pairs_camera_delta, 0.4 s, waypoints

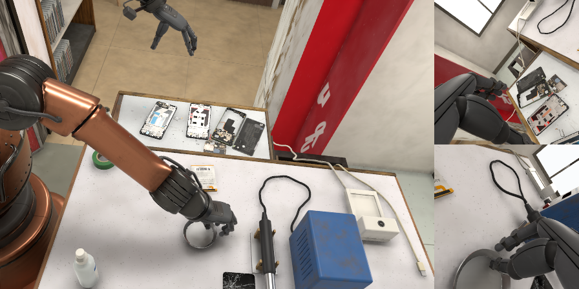R -9 190 817, -15 65 75, 97 -5 24, 17, tips 12 28 105, 18 51 108, 4 65 106, -11 55 104. L -116 -250 904, -15 65 75, -99 -11 -11, 81, tips 13 10 103, 18 -89 104, 3 -89 105, -11 -90 102. Camera 836, 15 -65 -75

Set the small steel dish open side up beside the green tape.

R: position x=-8 y=-4 z=-8 rotation rx=+0.0 ry=+0.1 rz=+0.0 grip=+52 thumb thumb_x=+0 thumb_y=-30 thumb_z=-1 index index_x=-1 index_y=+29 index_z=-2 middle middle_x=+0 middle_y=+16 middle_z=+0 ring ring_x=+0 ring_y=+26 ring_z=-2 | L: position x=+0 y=+0 z=+0
